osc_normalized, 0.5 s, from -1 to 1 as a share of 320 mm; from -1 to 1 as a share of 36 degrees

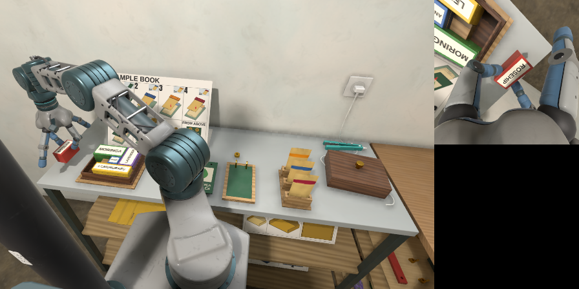R 380 576 94, 0 0 -100, 6 100 0, 31, tips 0 -24 157, 112 0 148, 0 26 157, -112 0 147. Base. Camera -159 -60 662, 75 12 -65, 18 -98 3

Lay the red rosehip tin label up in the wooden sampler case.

[-0.029, -0.263, 0.028, -0.006, 0.001, 0.182, 0.79, 0.000, 0.000, 0.000, -0.020, 0.000, 0.011, 0.000, 0.000, 0.000, 0.027, 0.000, 0.016, 0.000, 0.000, 0.000]
